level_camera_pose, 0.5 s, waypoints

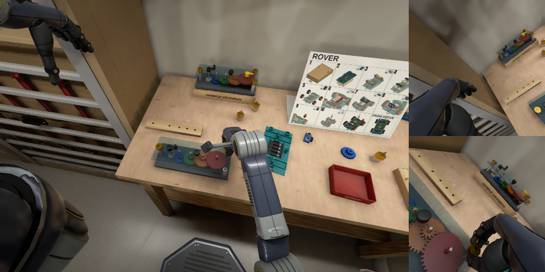R 87 603 361, 1 100 0, -9 0 100, 17, tips 17 30 124, 23 62 124, 6 62 125, -10 42 56, -22 42 51. L -286 252 371, 0 100 0, -21 0 -98, 96, tips 15 12 123, 21 -106 124, 4 -106 125, -13 -107 122, -28 -104 102. Base. Head 12 55. Camera 685, 0 82 57, 100 0 0
R522651340501600500491500600017t500500500i500500500m500500500r500500500l500500500 L428563343500600500479500402096t500500500i500500500m500500500r500500500l500500500 B500500500 E500500

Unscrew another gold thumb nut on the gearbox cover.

R522651341500600500421500561002t499519493i499494498m500491496r500501500
